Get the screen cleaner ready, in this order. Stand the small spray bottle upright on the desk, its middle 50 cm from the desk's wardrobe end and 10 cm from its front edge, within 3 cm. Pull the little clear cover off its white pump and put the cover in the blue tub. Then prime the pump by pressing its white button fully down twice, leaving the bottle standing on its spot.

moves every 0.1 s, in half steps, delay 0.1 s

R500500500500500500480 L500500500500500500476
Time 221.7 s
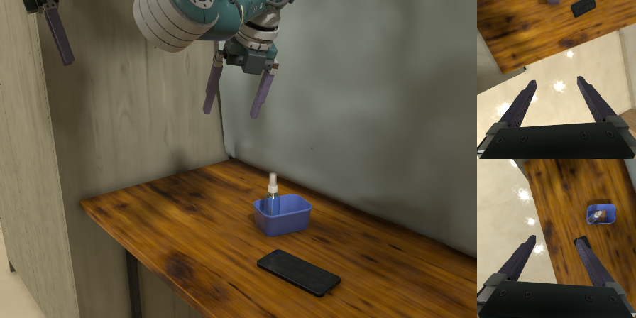C520 R496553460473591532594517530080e481505395 L415533485528596490538479410080e345487480

R504496505500502500500 L513504495502502495500
R512488515501506497500 L533510490506504487500
R523478528502512495500 L563520481512510474500
R532470539505518492500 L592528472516514462500
R542462550507522491500 L614532463518516452500
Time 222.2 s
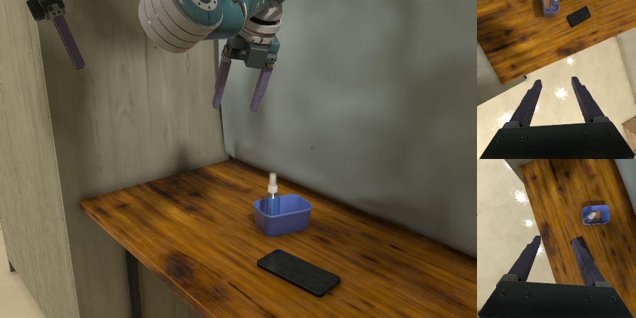C520 R500550465478591535596514523060e483506398 L426537482541591494530480407056e347492477

R550454560507526491500 L626534459521516449500
R555448567508530488500 L631536457524518444500
R556446569508532488500 L635536456526520443500
R551450562508528488500 L627534457525518446500
R548456555507524491500 L621530457523518448500
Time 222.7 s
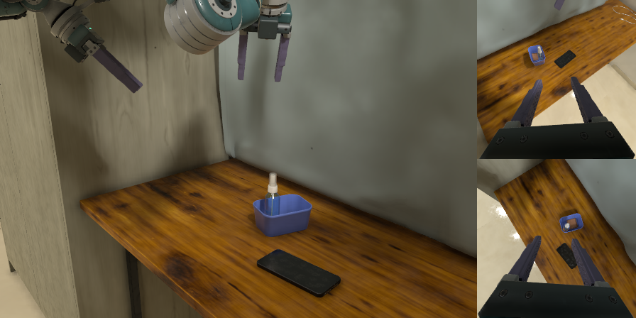C520 R514536481498590544600503498060e490507410 L461547470579562500506492401056e357505464

R537466542505520492500 L597524463518514457500
R527474533504516494500 L576518474514510465500
R516484520503510497500 L544510486509506479500
R508492510
R501498504 L504502499
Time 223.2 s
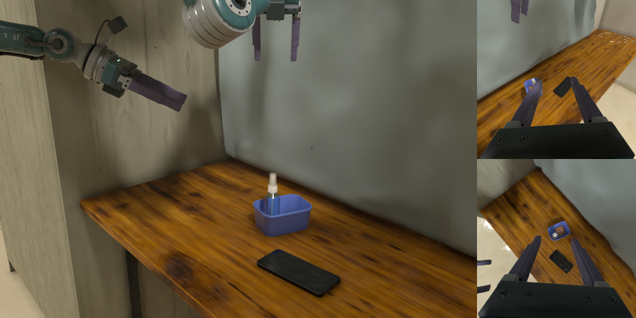C520 R519531487505588547599501489060e493507417 L474550466590544498498500400056e367508461

L500502500499500498500
hold
hold
hold
R500502500
R500506500 L500504500
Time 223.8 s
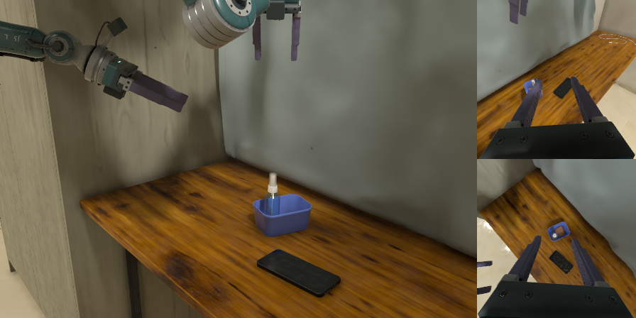C520 R519532487505588547599500489060e493507417 L474550466590543498498500400056e367507461

R500514500e502512495 L500514500e501514502
R499524498e505524496 L500526500e501526502
R499536498e504538499 L500536500e498540501
R500544500e500544500 L500542500e500544500
R500552500e497548499 L500552500e503546501
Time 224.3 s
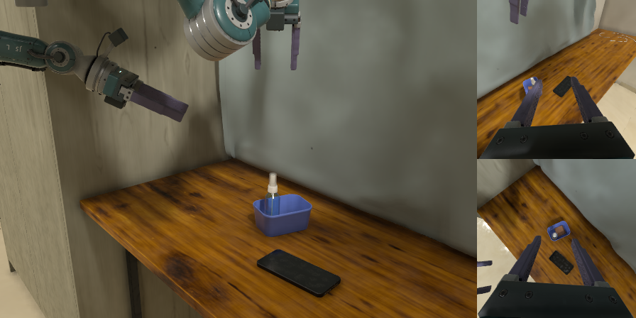C520 R519539487505588547599500489060e493513416 L474557466590544498498500400056e367514462

R500556500e495548498 L500556500e503544501
R500552500e497548497 L500552500e503544501
R500550500e497546499 L500550500e502544499
R500544500e500544500 L500544500e500544500
R500544500e500544500 L500546500e500544500
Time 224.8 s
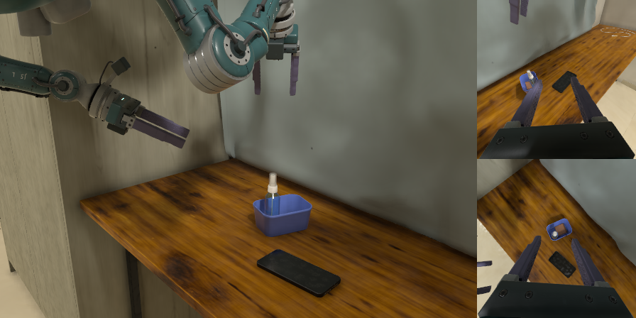C520 R518552487505588547599500489060e493525416 L474571465590543498498500400056e368525462

R500542500e502544499 L498542501e498544501
R500544500e500544500 L500544500e500544500
R500544500e500544500 L500544500e500546500
R500546500e500546500 L500546500e502546499
R500542500e501546502 L500544500e500546500
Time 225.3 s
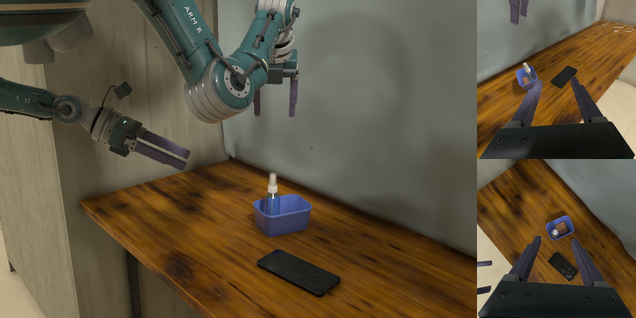C520 R519562487505588547599500489060e493536416 L474581465590543498498500400056e368536462

R500544500e500546500 L500546500e500546500
R500544500e500546500 L500544500e500546500
R500546500e500544500 L500544500e500546500
R500546500e500546500 L500546500e500546500
R500546500e500546500 L500546500e500546500
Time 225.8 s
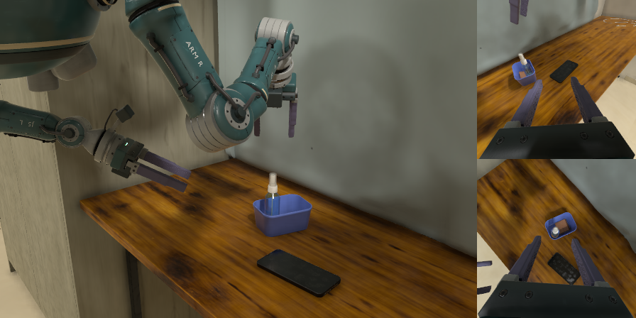C520 R518574487505588547599500489060e493547416 L474592465590543498498500400056e368547462

R500546500e500546500 L500546500e500546500
R500544500e500546500 L500544500e500546500
R500544500e500546500 L500544500e500546500
R500544500e500544500 L500544500e500546500
R500546500e500544500 L500546500e500546500
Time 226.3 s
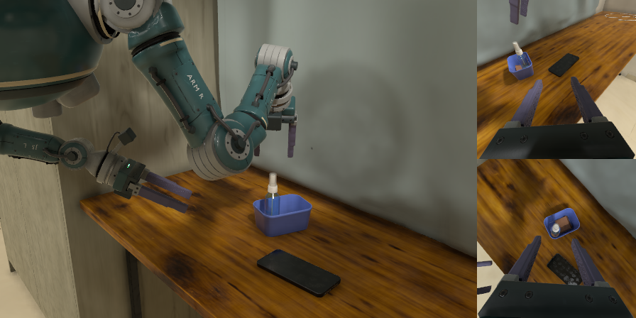C520 R518586487505588547599500489060e493559416 L474604465590544498498500400056e368559462

R500544500e500544500 L500544500e500546500
R500538500e503544501 L500540500e497546499
R501530502e506540504 L500530500e496544500
R500520500e505528502 L500520500e496530500
R500510500 Le498514501
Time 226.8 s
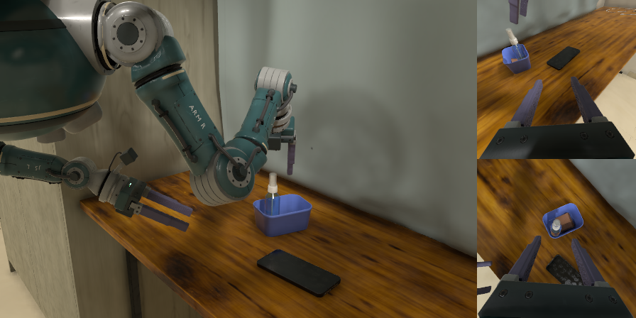C520 R518594487505588547599500489060e494568417 L474612465590544498498500400056e367569462

hold
hold
hold
R499520509
R501542519
R502568533e465520526
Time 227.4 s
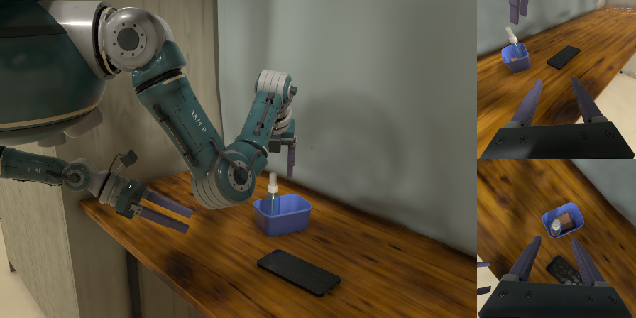C520 R518596488505588547599501489060e493569417 L474612465590543498498500400056e367570462

R501580542e450526544
R500580545e455520545
R501570536
R504554526 L500500500
R503542520
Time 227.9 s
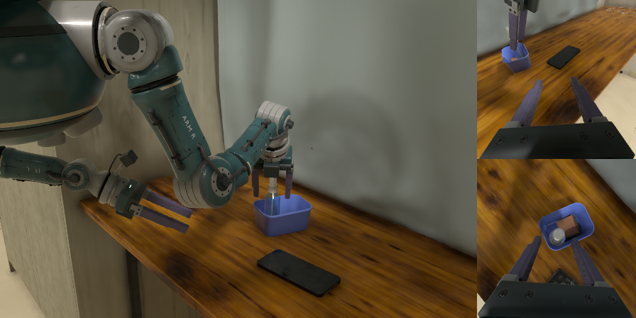C520 R519614497504588546599501489060e485573426 L474612465590543498498500400056e367569462

R503524514
hold
hold
hold
R498500501499500498469
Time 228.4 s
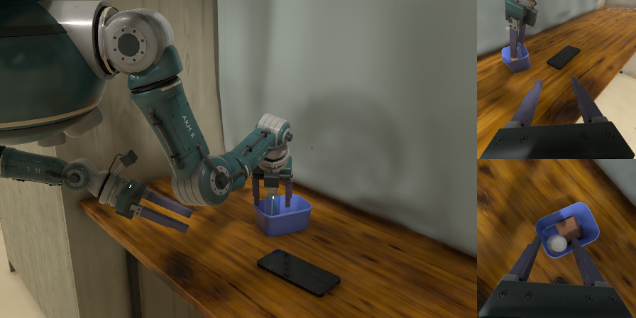C520 R519618500505588547599500489060e484573427 L474612466590543498498500400056e367569462

hold
R500500500500500500500
hold
hold
hold
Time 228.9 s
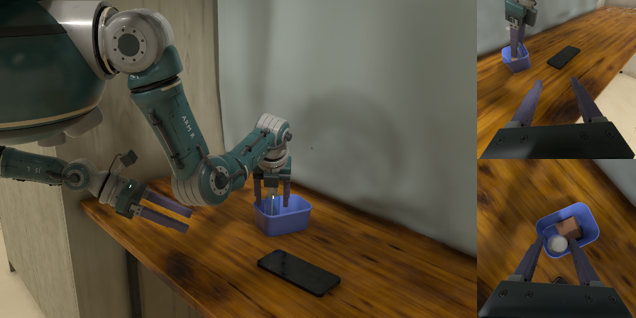C520 R519618500505588547599500489038e484573427 L474612466590543498498500400056e367569462

hold
hold
hold
hold
R500492500500500500490
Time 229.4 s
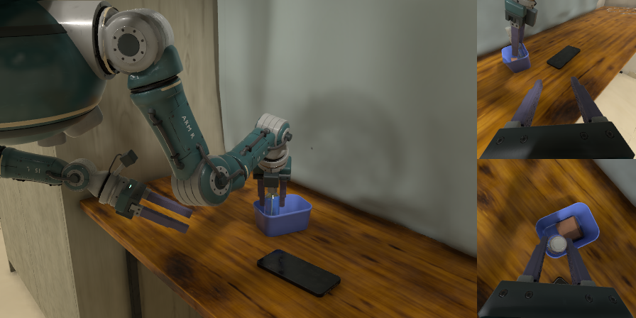C520 R519618500505588546599500489035e484573427 L474612466590543498498500400056e367569462

R500476500
R500454500
R501430502e506496517
R501418502e505494526
R500422500
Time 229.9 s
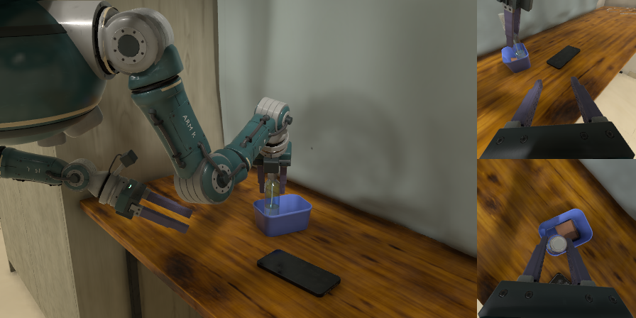C520 R519605500505588547599500489035e486572430 L474612466590543498498500400056e367569462

R500444500
R502470499
hold
hold
hold
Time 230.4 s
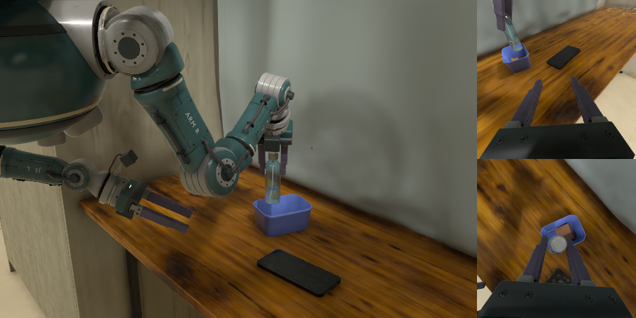C520 R519598500505588546599500489035e487571432 L474612466590543498498500400056e367569462

R484502487500488500500
R465502470500474500500
R445504450500458500500
R434506437500448500500
R426506429500442500500e495504429
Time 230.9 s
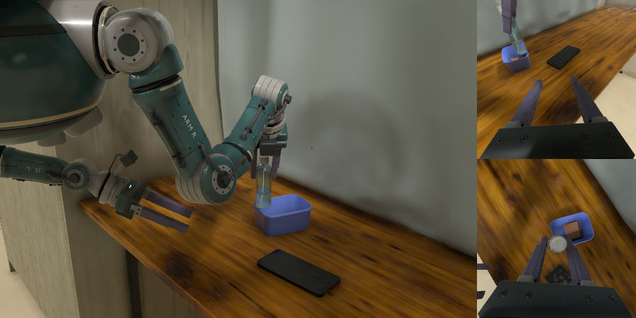C520 R510598491494588547599499513035e485573424 L474612466590543498498500400056e367569462

R426506427501440502500e510492417
R426506427499440503500e528476408
R428508427499440503500e534462408
R432516432498438501500e524466427
R440528442499442503500e506476448
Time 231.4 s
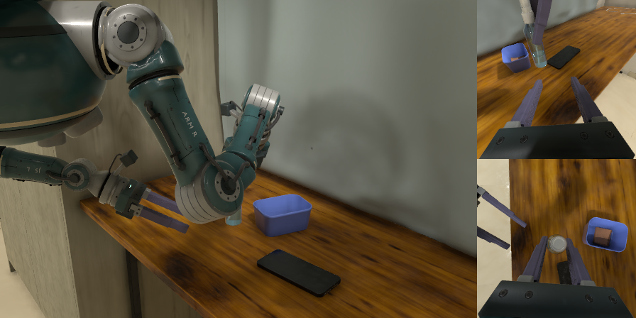C520 R492601474473588538580499560035e490567403 L474612465590543498498500400056e367570462

R453552456499460503500
R467572468501480502500
R482572481
R493558492
R501538497499500498500
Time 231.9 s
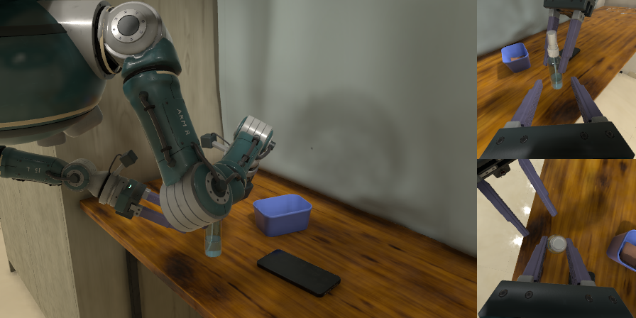C520 R485616467465588532567500574035e484567396 L474612466590544498498500400056e367569462

R502526499
R500514500
hold
hold
hold
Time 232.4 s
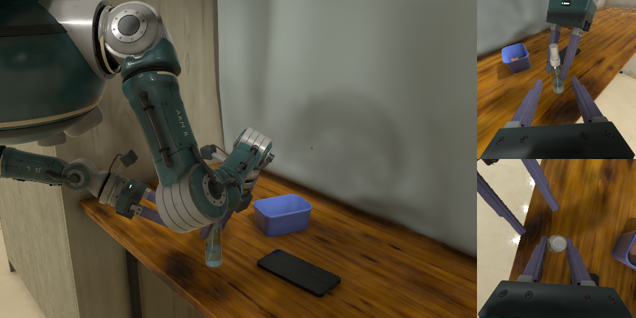C520 R485619466465588532567500574035e483567397 L474612466590543498498500400056e367569462

R500502500500500500515
hold
hold
hold
hold
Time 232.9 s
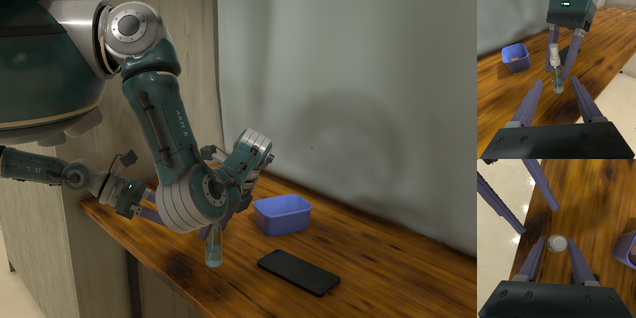C520 R485619466465588532567500574050e483567397 L474612466590543498498500400056e367569462

hold
R501490502
R502476499499502498500
R504456499497500497500 L511506500
R503438497496500495500 L528512500
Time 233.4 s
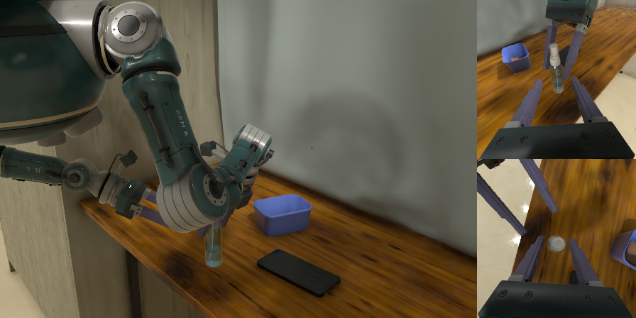C520 R485613466467589531568500574050e485567396 L475613465590544498498500400056e368569462

R504434499496500495500 L545520500
R504444499496500495500 L555526499
R502464499e527490505 L557528498
R500484500 L552526497
L537518501
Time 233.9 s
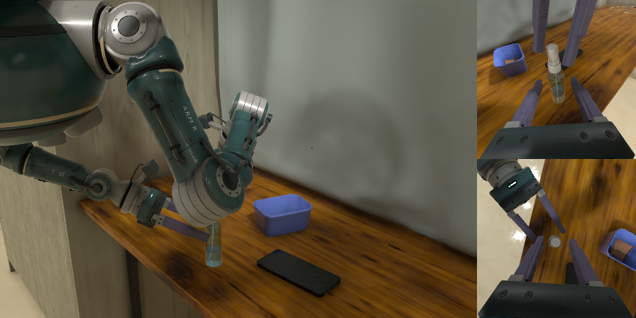C520 R486603466469591529568500574050e490565397 L488619465590543498498500400056e384565463

L518508504
R498500501
hold
hold
R500500500500500500464 L500502500501500502473
hold
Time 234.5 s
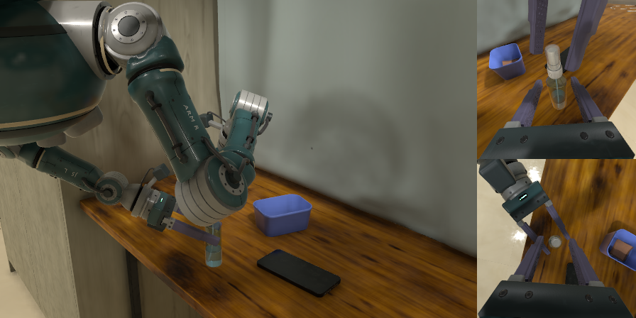C520 R486603466469591529568500574050e490565397 L489619465590544498498500400056e389563463

L499500498500500500500
hold
hold
hold
hold
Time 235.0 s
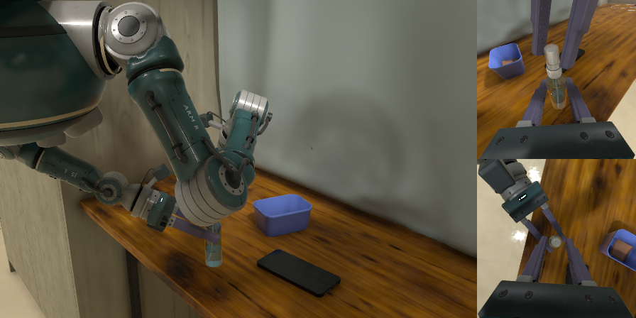C520 R486603466469591529568500574023e490565397 L489619465590544498498500400035e388564463

hold
L500500500500500500490
hold
R500496500500500500494
R500490500
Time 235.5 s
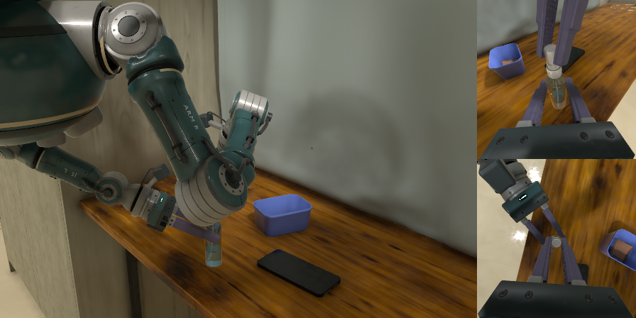C520 R486603466469591529568500574018e490565397 L489619465590544498498500400035e388563463

R500478500e515492501
R500468500e528482500
R502464499e537474497
R500462500e540470498
R500470500e531476497
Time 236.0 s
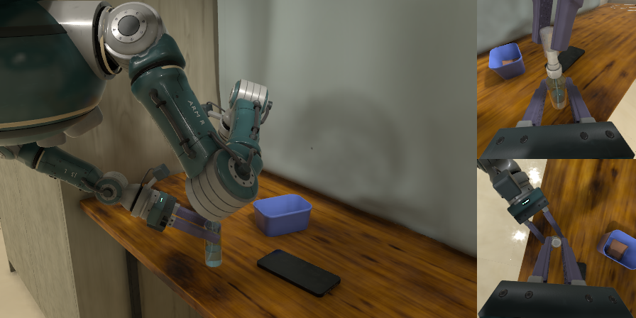C520 R486596466469591529568500574018e497560397 L489619465590544498498500400035e388564463

hold
R500496500
hold
hold
R518500519498508501500
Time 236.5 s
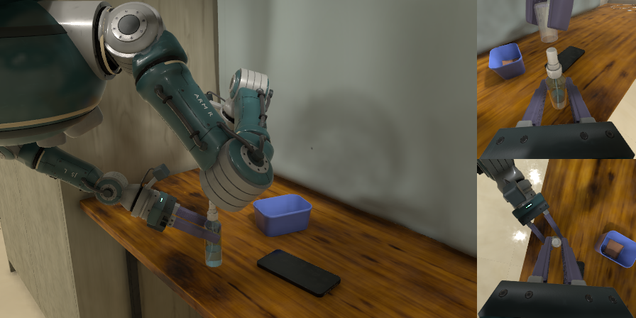C520 R486593466469591529568500574018e499559397 L489619465590544498498500400035e388564463

R537502542497518499500
R558506568497530497500
R568514579496536495500
R575524587496538495500
R578530588496538495500
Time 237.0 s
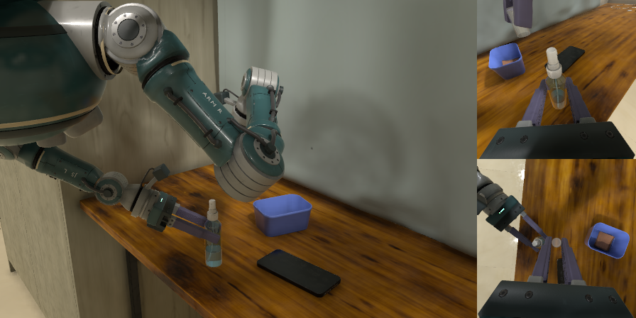C520 R499596481477592531583501556018e505559410 L489619465590544498498500400035e388564463

R578532588497540497500
R577534586497540497500
R573544581498538494500
R565556572498534494500
R541562547499522496500
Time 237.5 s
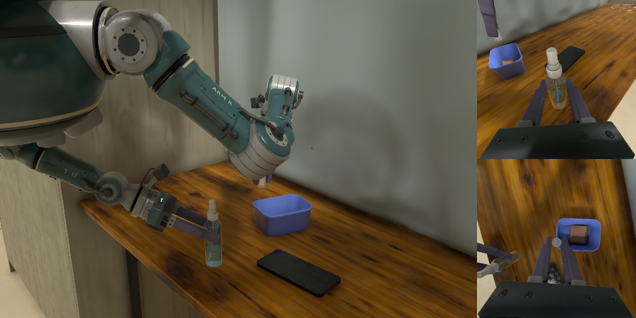C520 R517606501489594533596501527018e507558429 L489619465590544498498500400035e388564463

R522560524
R507540506
R501520502
hold
hold
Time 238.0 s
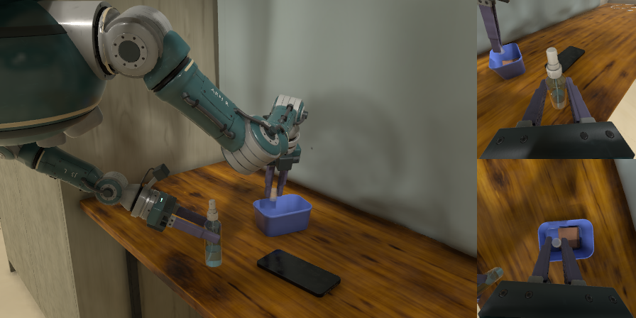C520 R520615505492594533597500523018e504560433 L489619465590544498498500400035e388564463

hold
R500518500
R500538500
R500556500
R500562500
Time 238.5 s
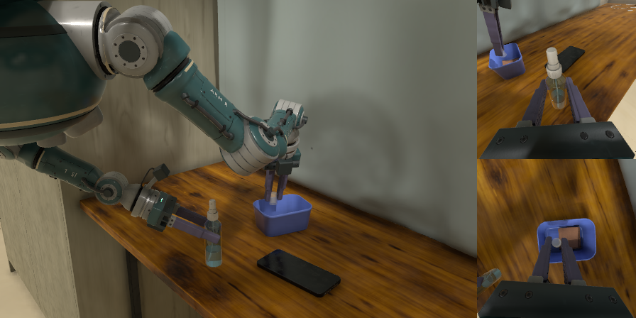C520 R520621505491594533597501523018e503561434 L489619465590544498498500400035e388564463

R500558500
R500546500
R500534500
R499526498
hold
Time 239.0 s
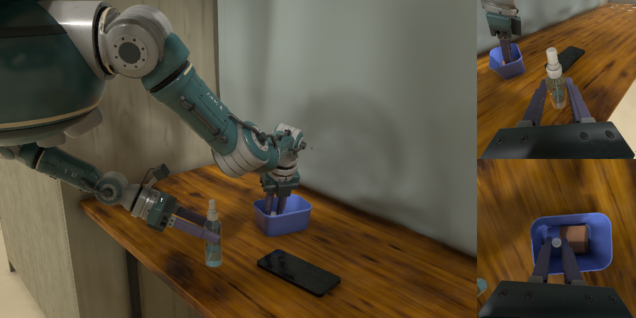C520 R520632505491594533597501523018e500563437 L489619465590544498498500400035e388564463

R500504500
hold
hold
R500500500500500500514
R500500500500500500508
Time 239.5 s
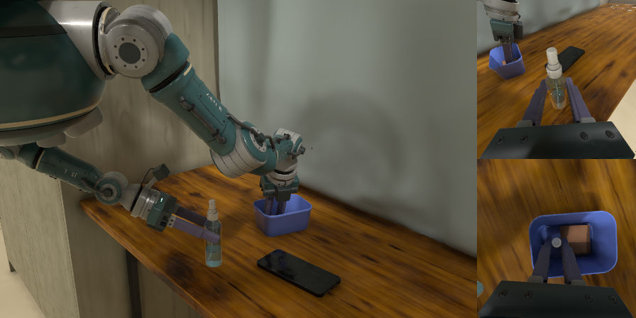C520 R520633505492594533597500523018e500563437 L489619465590544498498500400035e388564463

hold
hold
R500490500
R500472500
R503450501
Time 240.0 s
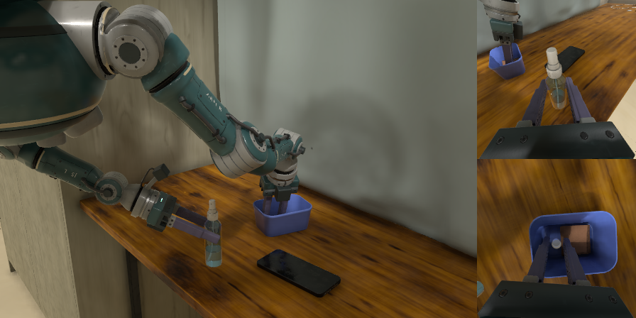C520 R520631505492594533597500523026e500563436 L489619465590544498498500400035e388564463

R502434499
R500432500
R500440500e519484489
R500460500
R500478500
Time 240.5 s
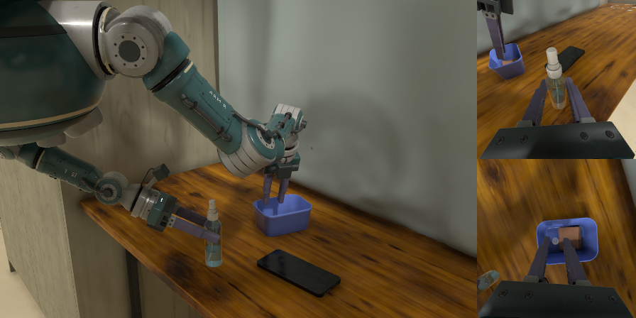C520 R520617505492594533597500523026e504560433 L489619465590544498498500400035e389563463

hold
hold
hold
R488488485500494500474
R472474470503486501500
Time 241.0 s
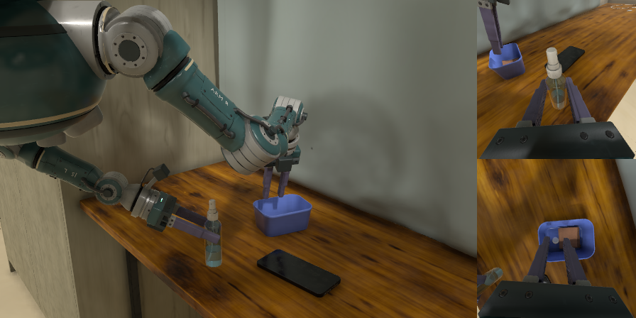C520 R519614504491594533597500524026e505560432 L489619465590544498498500400035e389563463

R453458449503476501500 L500500500
R441448434503468503500
R433440425503464503500
R430438422504462505500
R425440419504460505500
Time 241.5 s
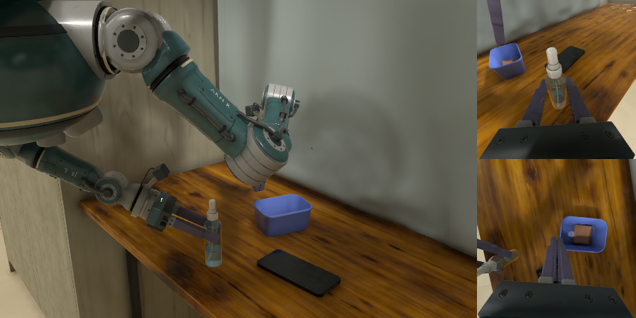C520 R507603490483593533589500545000e507558415 L489619465590544498498500400035e389563463

R424444417504460505500
R422464412504462505500
R425486415504466505500
R441510434501474504500
R461524459499484503500
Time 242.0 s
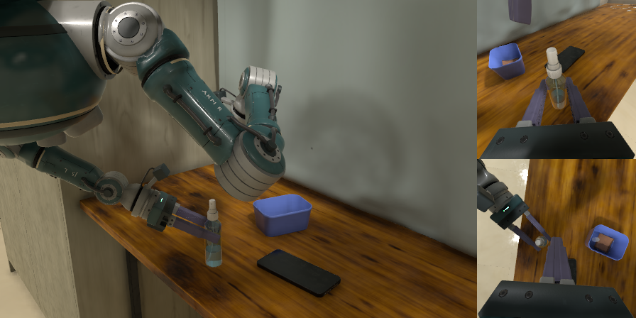C520 R489594470471591531572499570000e501558398 L489619465590544498498500400035e389563463

R481522479499492503500
hold
R499502498
hold
hold
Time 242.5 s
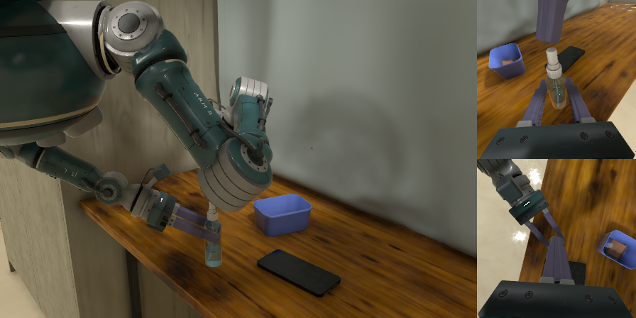C520 R485597466469591529568500574000e498558396 L489619465590544498498500400035e389563463

R500512500
R500522500
R500528500
R500524500
R500518500
